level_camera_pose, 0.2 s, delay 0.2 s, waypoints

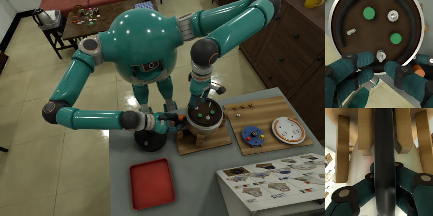R 16 654 323, 83 54 15, -18 0 98, 0, tips 0 14 138, 12 -2 141, -12 -5 141. L 77 544 363, 0 100 1, -61 1 -79, 12, tips 0 15 145, 12 -14 146, -12 -13 146. Base. Camera 784, -9 84 53, 99 11 0
R504663331583554515482500598000t500500500i500500500m500500500 L519636341500600501439501421012t500500500i500500500m500500500 B500500500

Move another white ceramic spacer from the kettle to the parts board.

R503663330583554516480501598000t500518484i500483490m500485491 L519637340500600501439501421012i500499500
